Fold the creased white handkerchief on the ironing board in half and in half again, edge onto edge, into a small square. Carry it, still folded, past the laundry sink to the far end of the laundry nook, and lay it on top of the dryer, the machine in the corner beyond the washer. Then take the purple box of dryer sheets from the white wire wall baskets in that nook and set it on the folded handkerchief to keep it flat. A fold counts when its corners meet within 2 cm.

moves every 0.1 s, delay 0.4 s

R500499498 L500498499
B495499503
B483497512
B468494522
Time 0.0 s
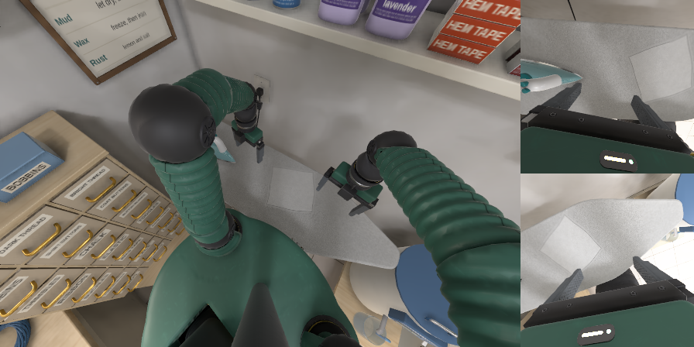C562 R559634296500600500574500433110e547542222 L487649351500600500574500433110e473541285 E543562

L496496493 B456491530
B450489535
B451490535
B457492530
B469494521
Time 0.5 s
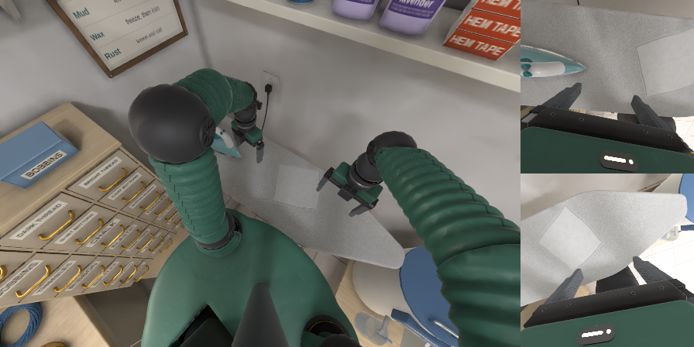C563 R559635295500600499574500433110e547542221 L486650350500600499574500433110e473541285 E543562

B485497511
hold
hold
hold
hold
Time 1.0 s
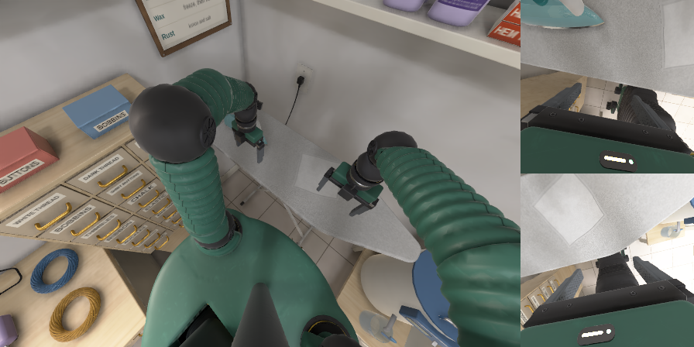C562 R560634296500600500574500433110e549542225 L487649352501600500574500433110e475541288 E543562

hold
hold
hold
hold
hold
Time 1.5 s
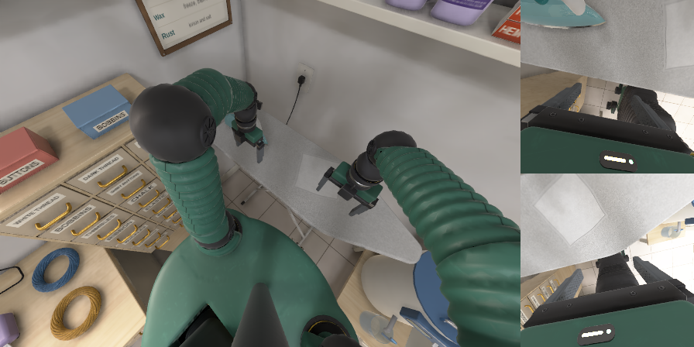C562 R559634296500600500574500433110e547542222 L487649351500600500574500433110e473541286 E543562

hold
R503500501500496500465 L504498499500503500465
R507502505500491500500 L510499499500506500500
R511504510500486500500 L515500500500509500500
R513504512501482500500 L519500501500511500500
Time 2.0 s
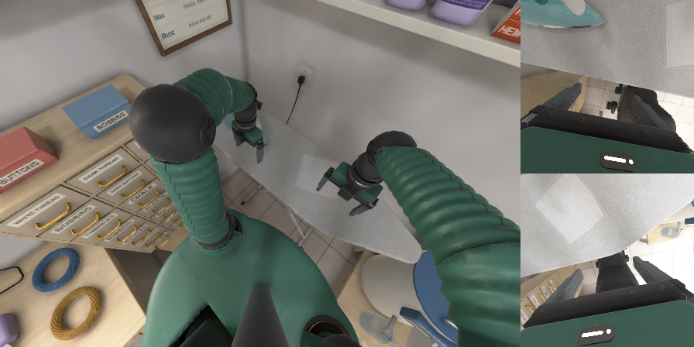C562 R559634296500600500574500433110e547542222 L487649351500600500574500433110e473541285 E543562

R514505512501481500500 L520500501500512500500
R514505512500481500500 L520500500501512500500
R514505513500480500500 L520499500501512500500
R514505513501480500500 L520499501500512500500
R514505513501481500500 L520500501500512499500
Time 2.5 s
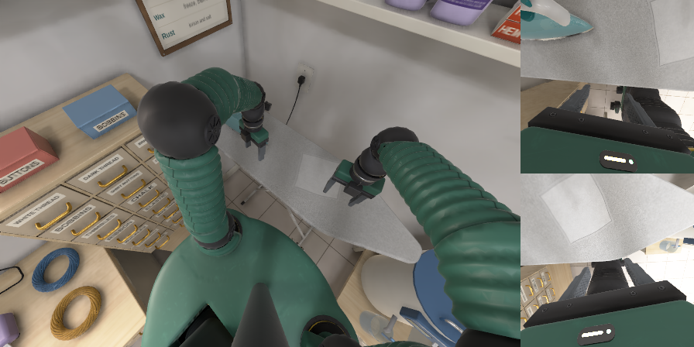C562 R564636300500600500587500451075e549543227 L493650352500600499564500423075e474541287 E543562

R514505512501481499500 L520500500500513499500
R514505512500481499500 L520500500500513500500
R514504513500481500500 L520499500500512500500
R514504513501481500500 L520499501500512500500
R514505513501481500500 L520500501500512500500
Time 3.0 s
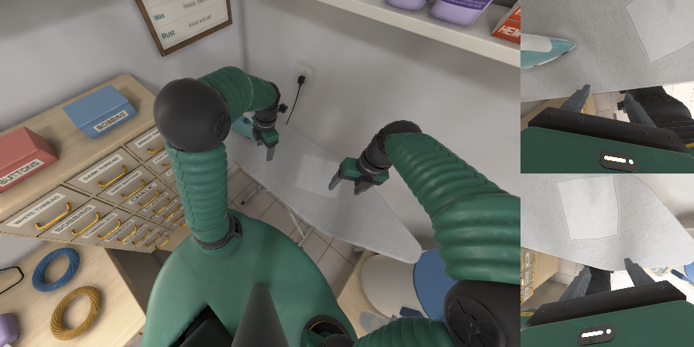C562 R571640308499600500599500484075e554547235 L504651353500600500545500411075e477543291 E543562

R514505512501481500500 L520500500501512499500
R514505512501481500500 L519500500501512499500
R514505512501481499500 L520499500500512500500
R514505513500480499500 L520500500500512500500
R514505513500480500500 L519500501501512500500
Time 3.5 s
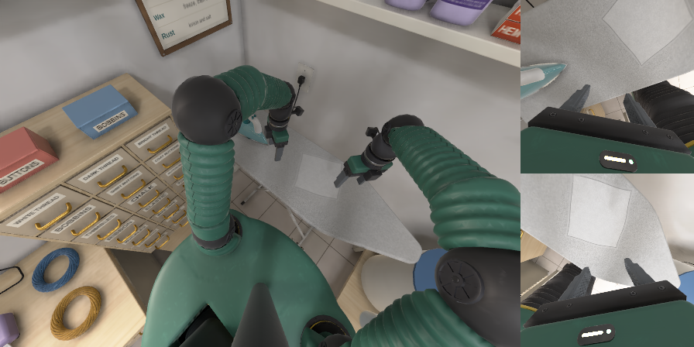C562 R578643316500600499598500520075e560552242 L514651355499600499524499403075e480544295 E543562

R514505513501481500500 L518500501500512500500
R514505512501481500500 L516499500500513500500
R513504512501481500500 L514499500500513499500
R511504511501481500500 L513499500501512499500
R509503509501481499500 L512500499501512500500
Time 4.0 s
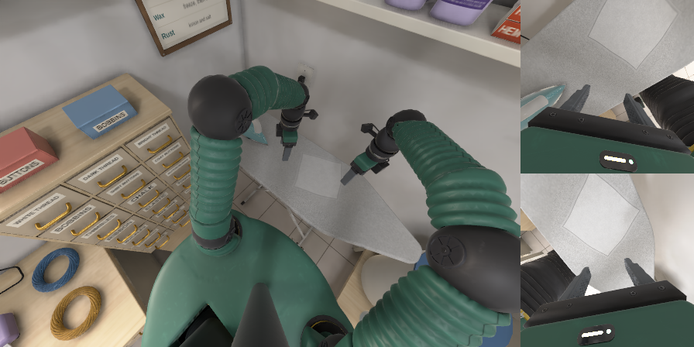C562 R585646323500600499585501553075e565559249 L524652356499600500502500400075e484546298 E543562

R508503507501481499500 L512501499500512500500
R507503506500481500500 L514501499500511500500
R507503506500481500500 L519505499500508500500
R507505508501481500500 L525508499500505500500
R507513515501485500500 L527514496
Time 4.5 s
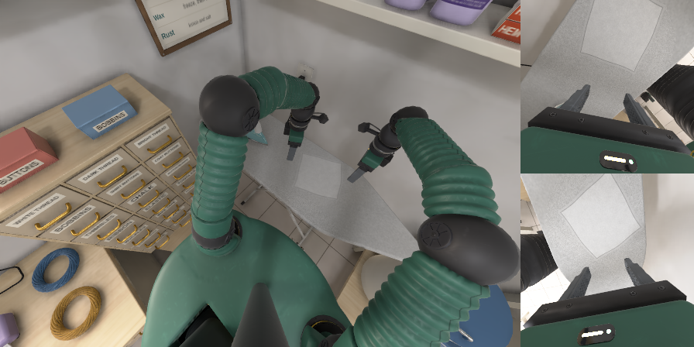C562 R591649329500600500561500579075e570566254 L531653356500600500479500402075e486549302 E543562

R506522521500491500500 L526518494
R497526518500496500500 L521519494501500499500
R487525511 L515516495
R485519506501500499500 L509511494
R487513502 L506506495
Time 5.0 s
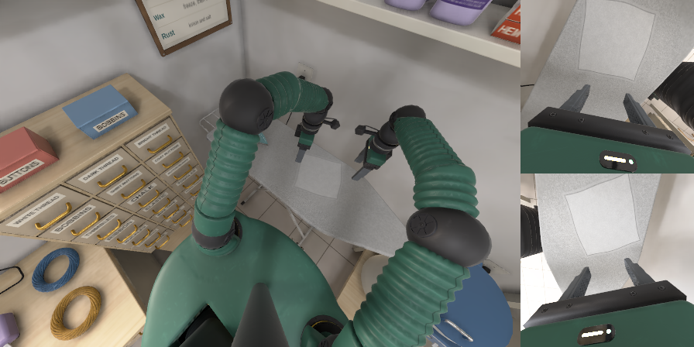C562 R595654336499600500534500594075e574574260 L543658356499600499469499405075e492553307 E543562

R493506500 L503502497
hold
hold
hold
R499498498
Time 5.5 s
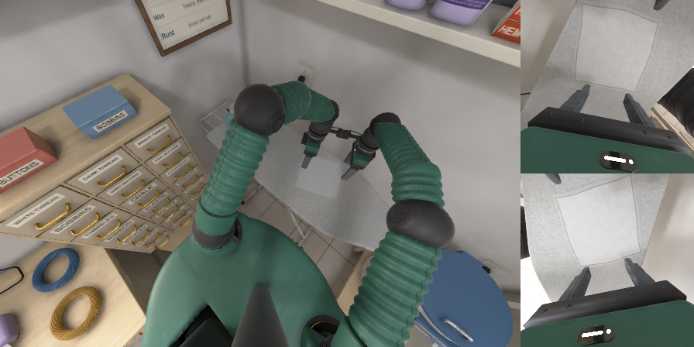C562 R590665341500600500531500595075e572583266 L549665354500600500469500405075e498557309 E543562

hold
hold
L500497498
hold
hold
hold
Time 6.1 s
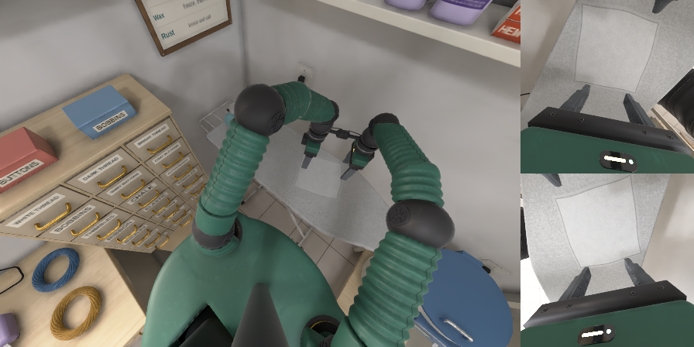C562 R589665341500600500532500595075e572582266 L549665354500600500469500405075e498557309 E543562

R500507499 L500507499
R500516499 L500517499
R501526500 L500527500
R501533501 L501532501
R501536501501499500500 L500536500500499500500
R500534500 L500535500
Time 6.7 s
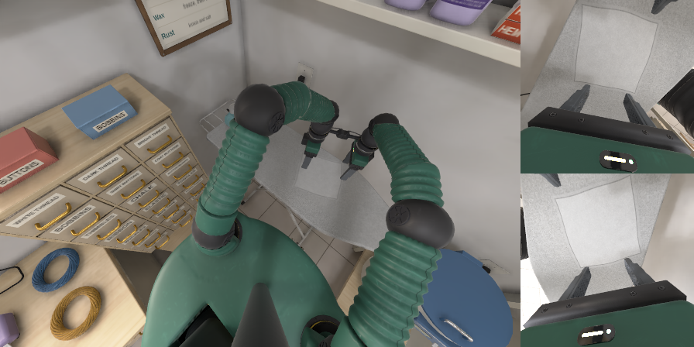C562 R589667341500600500532500595075e572583266 L549666354500600500469500405075e498557310 E543562

R500527499 L500528499
R500519499500500499500 L500520499
R500512499 L500512499
R500507499 L500507499
R500503499 L499503499
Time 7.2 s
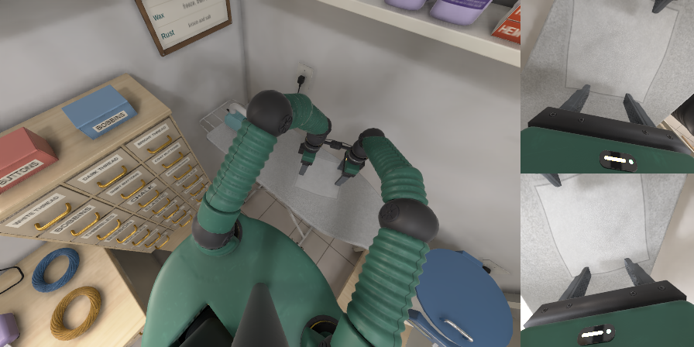C562 R590684342500600500531500595075e573590269 L550684355500600500469499405075e503565315 E543562

hold
hold
R500503499500500500490 L500503499500500500490
R500502499500500500490 L500502499500500500490
R500502499500500500490 L500501500500500500490
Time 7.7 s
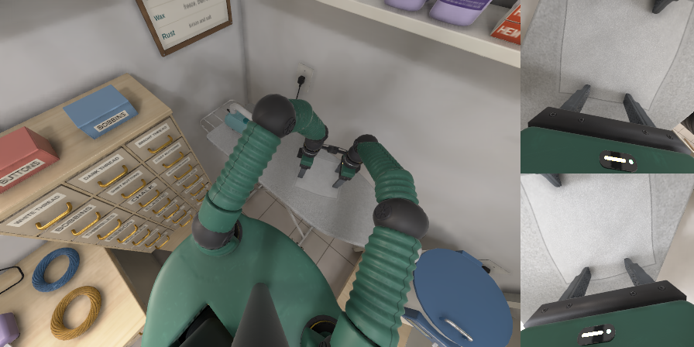C562 R590690343501600500531500595075e574595271 L550690355500600500470500405075e506569318 E543562

L499501500500500500490
L499501500500500500490
R500502499500500500490 L499501499500500501490
R500501499500500500490 L500501500500500501490
R500501499500500500490 L500501500500500500490
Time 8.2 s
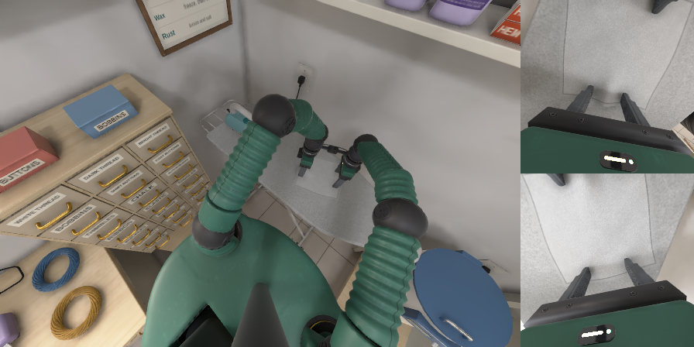C562 R590690343501600500531500595075e574595271 L550690355500600500470500405061e506569319 E543562

R500501499500500500490 L500501499500500500490
R500502499500500500490 L499501499500500500490
R500502499500500500490 L499501499500500500490
R500501499500500500490 L499501500500500500490
R500501499500500500490 L500502500500500500490
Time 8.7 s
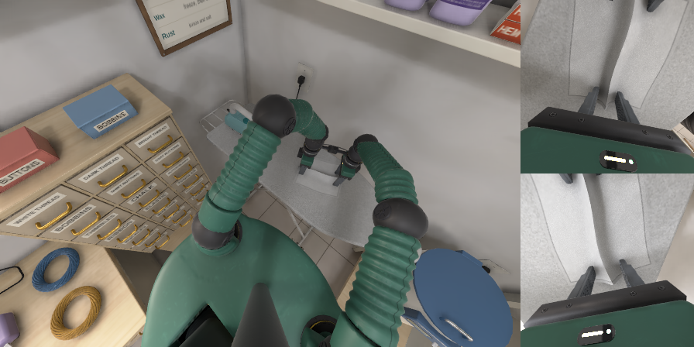C562 R590690343501600500531500595054e574594271 L550690355500600500470500405037e506569318 E543562

R500502499500500500490 L500501500500500500491
R500502499500500500490 L499501500500500500493
R500502499500500501490
R500501499500500501491 L500501500500500501495
R500502499500500500492
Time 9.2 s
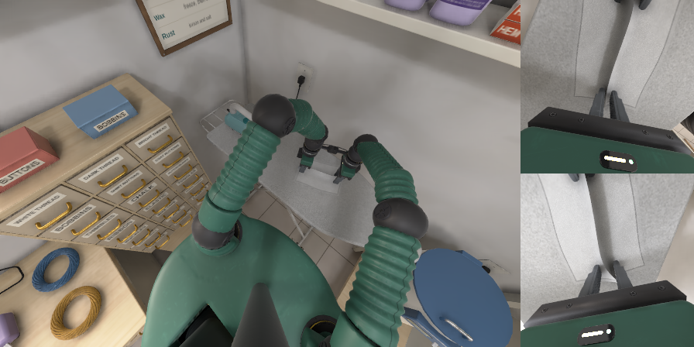C562 R590690343501600500531500595027e574594271 L550690355500600500470500405013e506568318 E543562

R500502500
R500501500500500500495
L500502500
R500502500
L500501500
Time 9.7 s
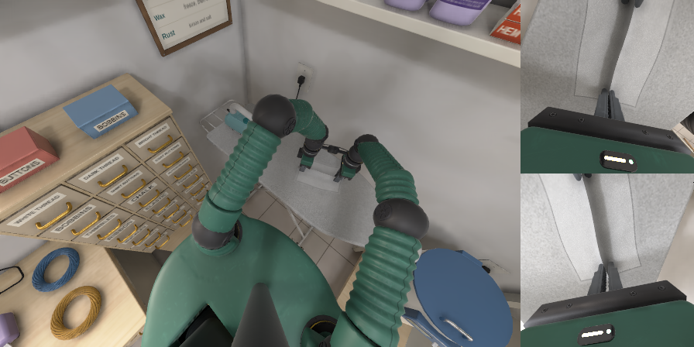C562 R590690343500600500531500595008e574594271 L550690355500600500470500405002e506569319 E543562

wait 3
Le497502505
Le490504512
Le485506516
Le483508518
Le483509518
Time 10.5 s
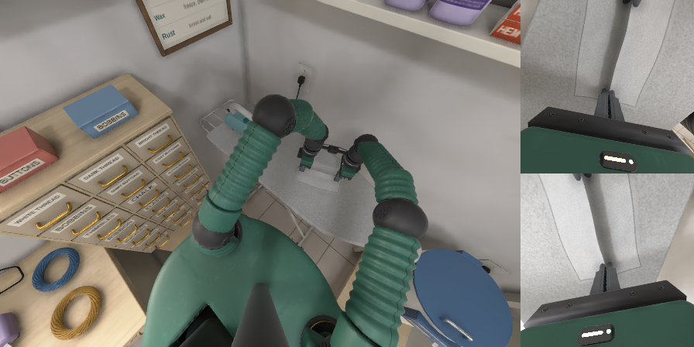C562 R590690343500600500531500595002e574595271 L550690355500600500470500405002e506569319 E543562

Le482511518
R500496500 L499496500
R500488500 L499488500
R500477499 L500476500e491491498
R499468498500499500500 L499467498e489487495
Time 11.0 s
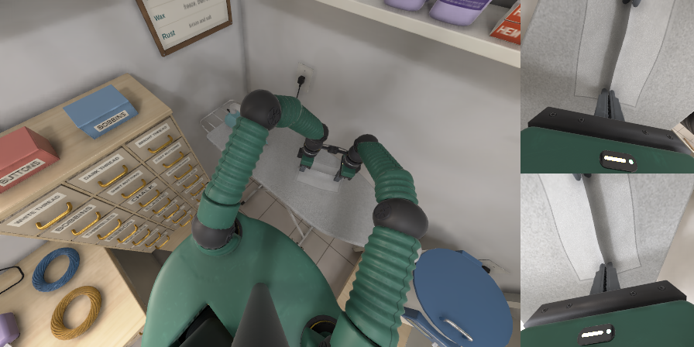C562 R590690343500600500531500595002e574595271 L550690355500600500470500405002e499571325 E543562

R498463498500498500500 L497463496500499500500
R497463497500497500500 L496464494500498500500
R497464498500495500500 L495465493500496500500
R496465498500494501500 L494465491499494500500
R493469498500491501500 L491469486499491500500
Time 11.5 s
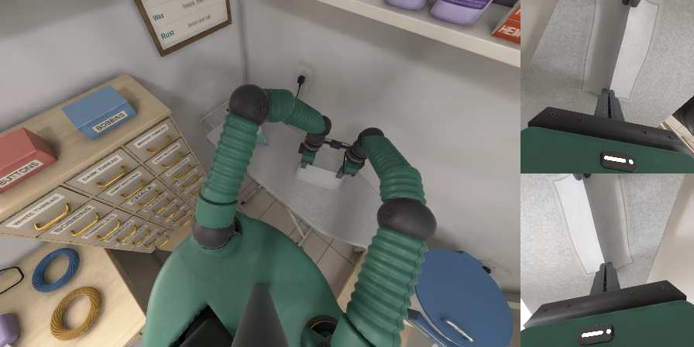C562 R590680342500600500530500595002e573590269 L550680355500600500470500405002e492568325 E543562

R490475498500487500500 L487475480500488500500
R487485498500483500500 L484484476500484501500
R485493498500481500500 L483492472499482501500
R484498498500481500500 L483498471499481500500
R482499499500481500500 L484499471499480500500
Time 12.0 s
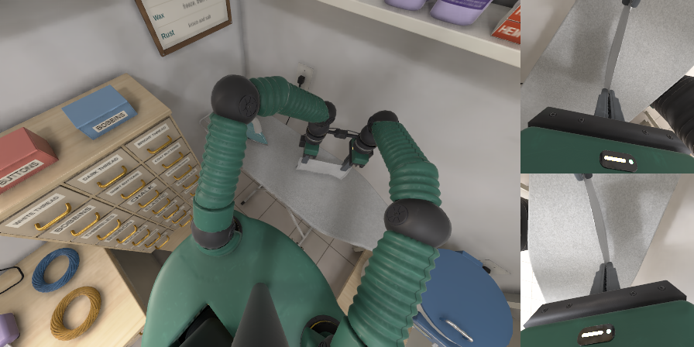C562 R587663342500600500518500598002e571583266 L546663350501600500481500402002e486558317 E543562

R481499498500481500500 L484499471499480500500
R481498498501481500500 L485499470500481500500
R479498498501481500500 L486499470500481501500
R479498497500481500500 L488498471499481501500
R478499497500480500500 L489498472499480500500
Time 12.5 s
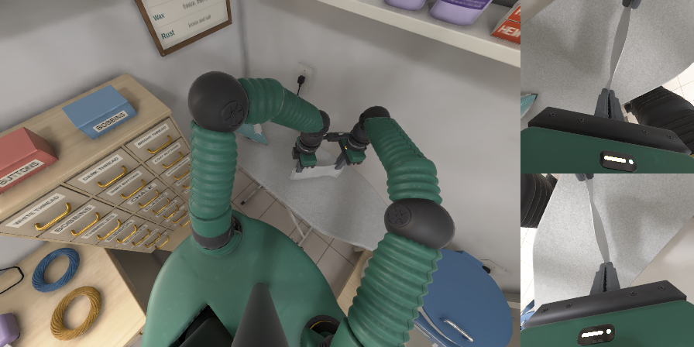C562 R579661342500600500484500599002e569580265 L538660336501600500515500401002e482548303 E543562

R477500497500480501500 L489499472500480500500
R476502497502482502500 L490501473501481501500
R477504496504483503500 L491504475503482503500
R481509494506484505500 L495510476505484505500
R486515492508484507500 L499515476507485507500
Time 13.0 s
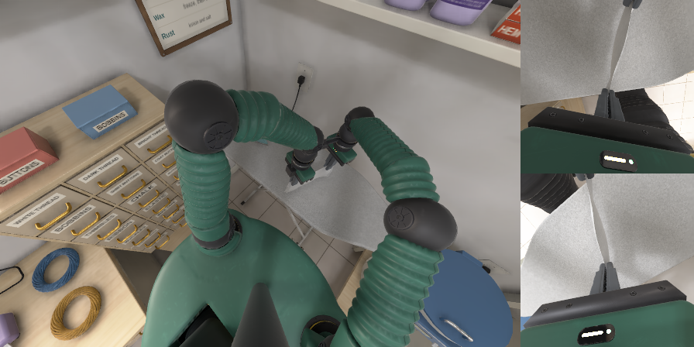C562 R568661341500600500451500587002e567576265 L531660322500600500548500412002e480543290 E543562

R495519490511489510500 L504519478509489509500
R504521488512495513500 L508521481512495512500
R511521486512499514500 L513521483513498512500
R515521485512500513500 L516521484513499511500
R517520484512501512500 L516521484512500511500
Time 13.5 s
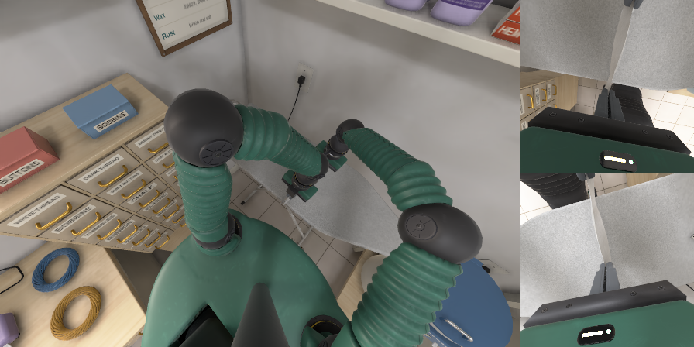C562 R558666339491599509427488568002e570572261 L529666309491599508571512431002e482542285 E543562

R517519483511501512500 L516520483511500511500e554534503
R518518482510500512500 L517518482510500511500
R519517482510500511500 L518517482510500510500
R517514484509501510500e539537465 L516514484509500509500e539536490
R513510487507501508500e533538468 L512511486508500507500e530534495
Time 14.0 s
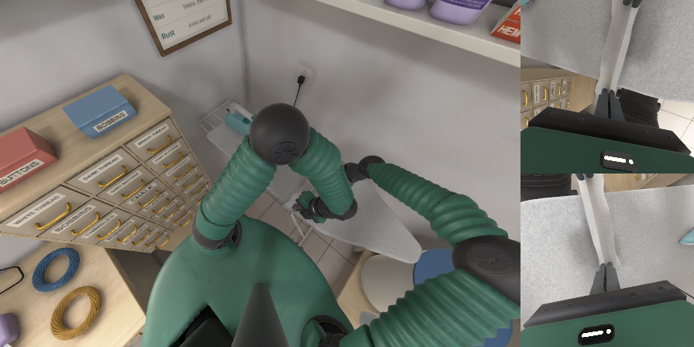C562 R564678332469591528432458560002e588574248 L536678301469591528567542439002e506553292 E543562

R509507490506500506500e524532475 L508508489505500505500e521528499
R506505494504500504500e516525482 L505505493504500504500e515521500
R503503497502500502500 L502503496
hold
hold
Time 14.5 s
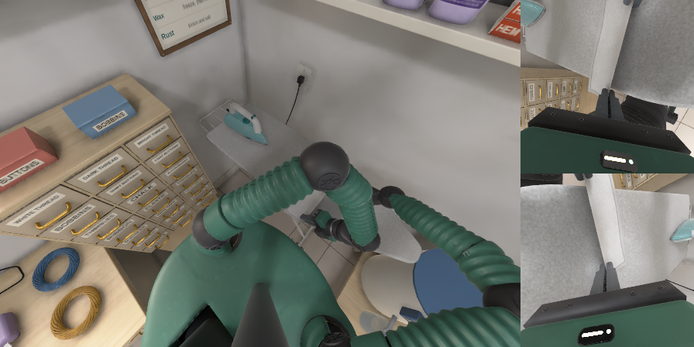C562 R572686325454579541441439553002e607589232 L544686294455579541559561447002e527571290 E543562

hold
L498498500
hold
R499499500500500500518 L498499500500500500518
hold
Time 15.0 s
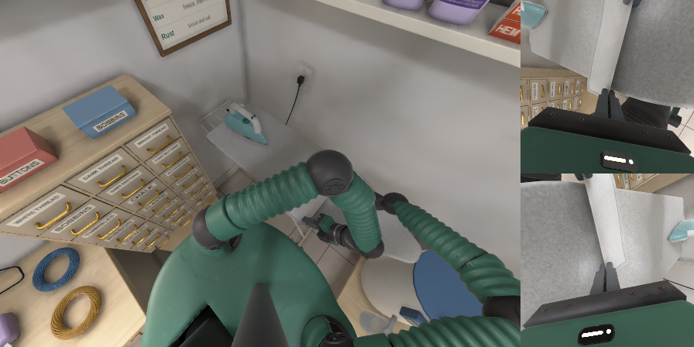C562 R574687324452576543443435551002e612596227 L545687292453577543557564448002e532577290 E543562

hold
hold
R502500496 L502500497
R506496492e503503491 L507495493e502505503
R511490487e505501484 L512489488499500500500e502506503
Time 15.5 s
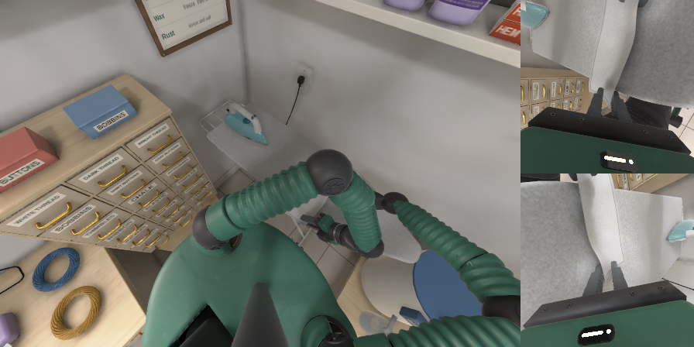C562 R574687324452576543443435551019e613596227 L545687293453577544557564449019e532577290 E543562

R514481485e505498478 L515481485e502504501
R513476485499500498500e502493480 L515477485498500499500e499499502
R509478489494500494500e494479496 L510479489495500494500e490488509
R504481494490500490500 L504481495491500490500
R500480499488500487500 L500480499488500488500
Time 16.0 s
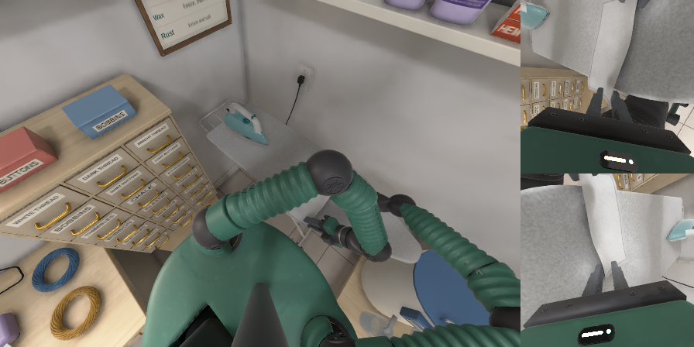C562 R577685321452576543443436551020e613596222 L548685290453577543557564448020e532578290 E543562

R499478500488500487500 L500477500488500487500
R499476499488500487500 L500475498488499487500
R501476497488500488500 L501476497488499488500
R501479497490500490500 L502480498490500490500
R501484498492500492500 L501484499492500493500
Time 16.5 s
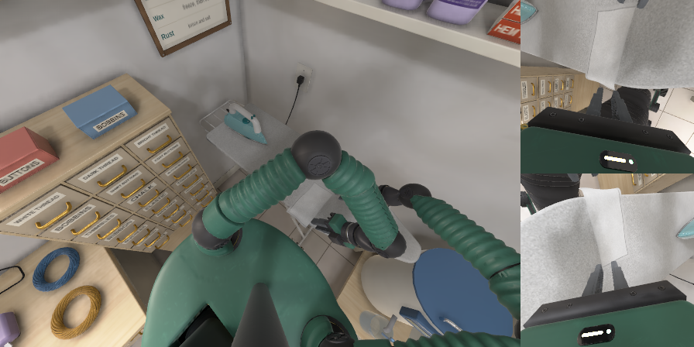C562 R581674317465588532435452559020e608583223 L553674286464588532565548441020e524569295 E543562

R501488499494500494500 L501488499495500495500
R500491500496500496500 L500492499496500496500
hold
R499498499500500499500 L499498499
hold
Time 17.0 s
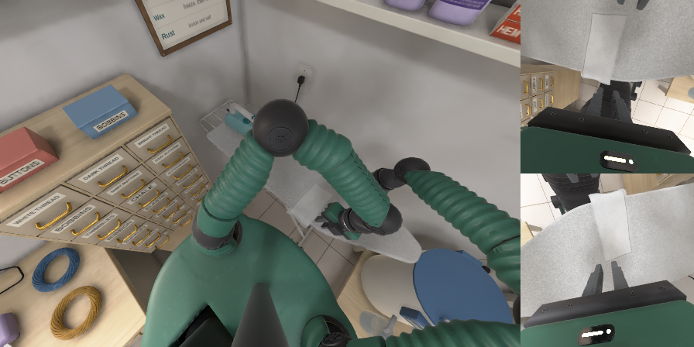C562 R583664316482597517428475565020e596569231 L554663285482597516572524435020e507556298 E543562

hold
hold
hold
L498499500
R498498499
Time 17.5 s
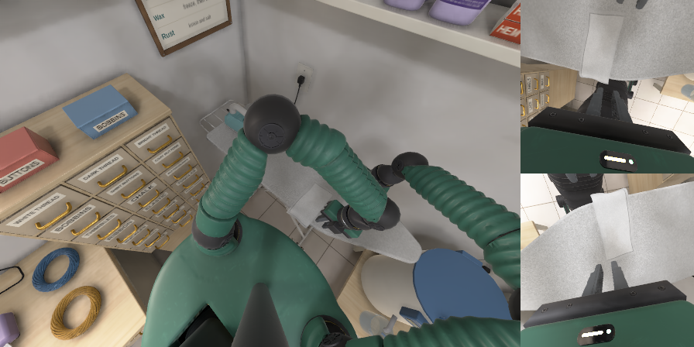C562 R583662316485598514428479566020e594568232 L555662284484598514572521434020e503554298 E543562

L498499501
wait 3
B499499500
B492495501
B481489503
B471482505
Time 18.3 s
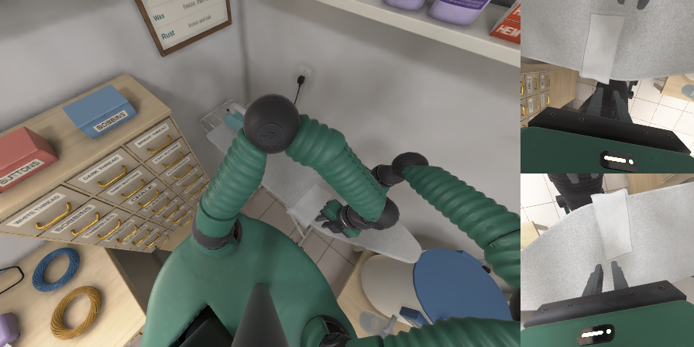C562 R583662315485598515428479566020e594567232 L554662285484598514572521434020e503554299 E543562

B462476507
B454472508
B450469508
R500498498 B448468509
B449469509
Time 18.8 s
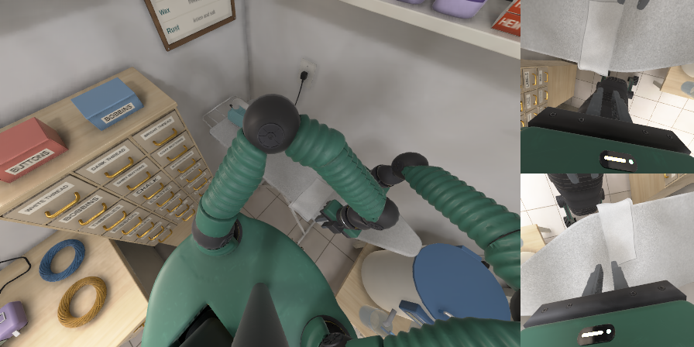C563 R583662314485598514428479566020e595567232 L555662283485598513572520434020e504553298 E543562

L499499500 B453471508
B459475507
B467481505
B477487503
B489493502
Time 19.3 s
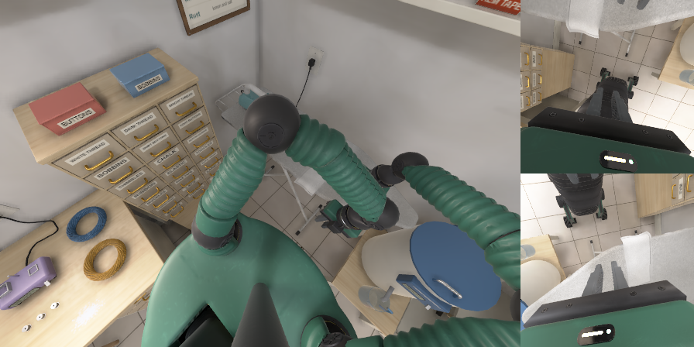C562 R582662316485598515428479566020e594567236 L554662285484598514572521434020e504554302 E543562

hold
hold
hold
hold
hold
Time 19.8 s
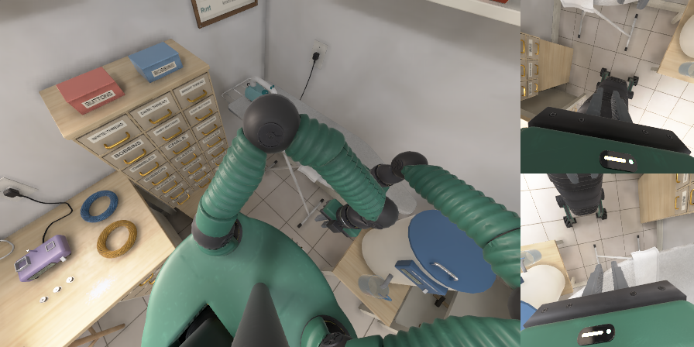C562 R582662317485598515428478566020e593568235 L554662286484598514572521434020e503554301 E543562

hold
hold
hold
hold
hold
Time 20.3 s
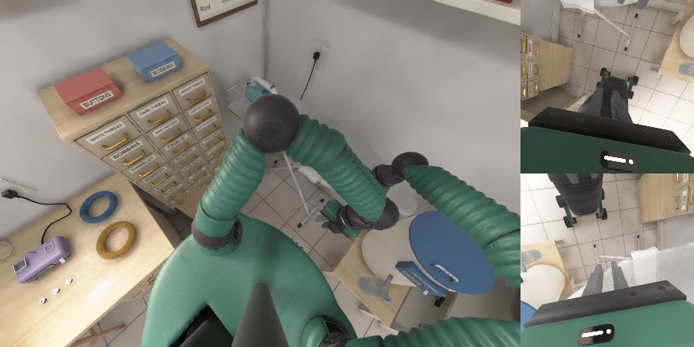C562 R583662315485598515428479566020e594567232 L554662285484598514572521434020e503554299 E543562

hold
R499494499e501496501 L499494500e501496501
R499487500e501489501 L499487500e501489501
R499479500e500482501 L499480500e501482501
R498474500e500479500 L498474499e499478500
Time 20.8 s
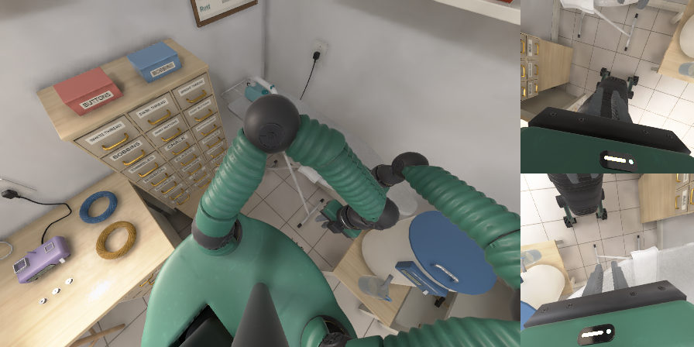C562 R583662315485598515428479566020e594567232 L554662285484598514572521434020e503554299 E543562

R499471499e499477500 L498471499e498476499
R499472499e500478500 L499472500e499477499
R499476500e500479501 L499476500e501479500
R499478500e501480502 L499478500e501480501
R499479500e501480501 L499479500e502480502
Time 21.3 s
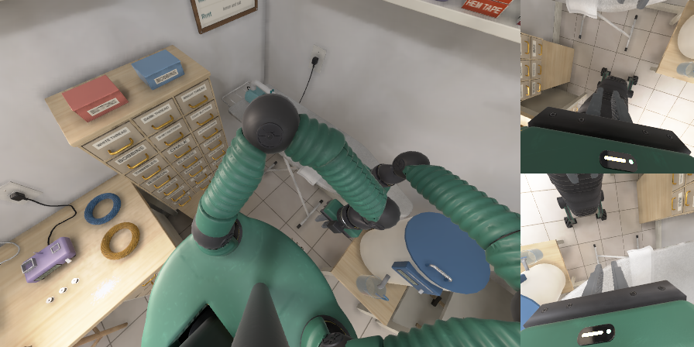C562 R582661315485598515428479566020e593568232 L554661285484598514572521434020e502554298 E543562

R498478500e501480501 L498478500e501479501
R498478500e501480501 L498478499e501479501
R498476499e500479501 L498477499e501479501
R499477499e501479501 L499477499e501479501
R499481500e502481502 L499481500e503481502
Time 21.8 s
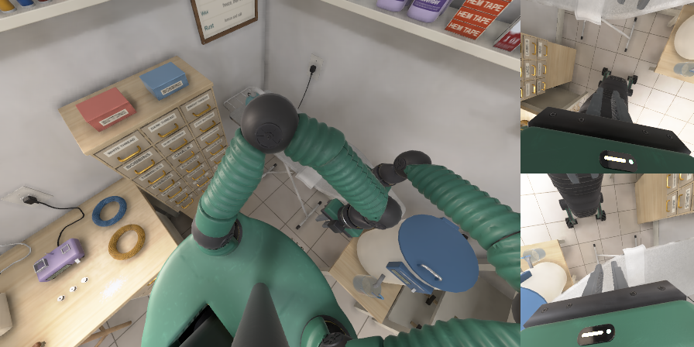C562 R583660315485598515428479566020e593568232 L554661285484598514572521434020e502554298 E543562

R499488500e502487503 L499488500e504486502
hold
hold
hold
hold
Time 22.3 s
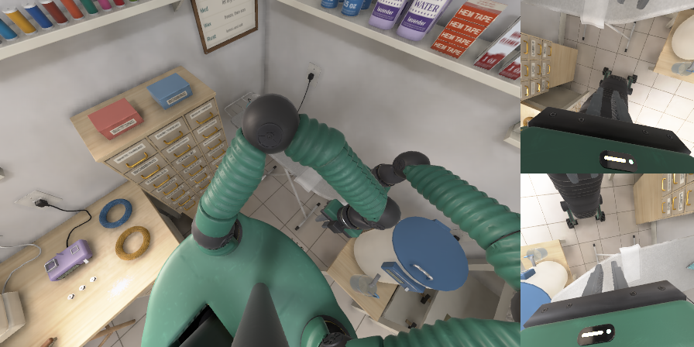C562 R583661315485598515428479566020e593568232 L554662285484598514572521434020e502554298 E543562

hold
R499501501499504501540
R499505502499509502540
R500509504498514504540
R500512505498517505540
R500513506497518505540
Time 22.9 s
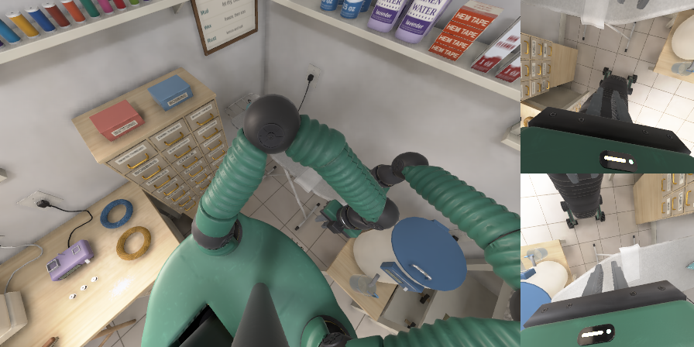C562 R583662315485598515428479566020e593567232 L554662285484598514572521434020e503554298 E543562

R500512506497518504538
R499512506498518504500
R499513506498519505500
R500512505497519505500
R501512506497518505500
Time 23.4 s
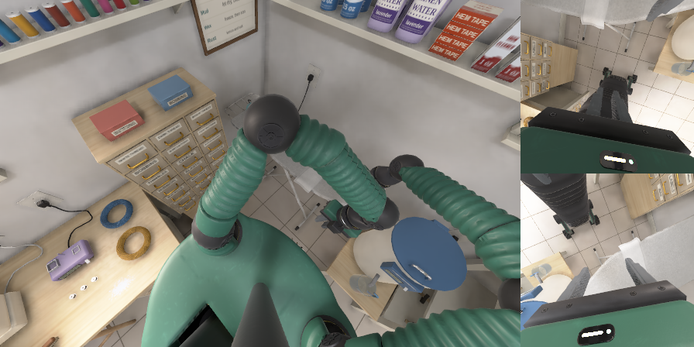C562 R583668318481597515448477582086e594570236 L554662285484598514572521434020e503554298 E543562

R500513506498518505500
R500513506498518505500
R501512506497518504500
R500512506497519504500
R499512506498519505500
